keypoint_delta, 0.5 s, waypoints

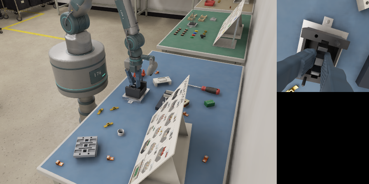R -19 661 1020, 3 100 -1, 90 -3 -43, 15. Base. Camera 732, -1 57 82, 100 2 0

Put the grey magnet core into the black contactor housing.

R500524498513500494487500506 B500500500
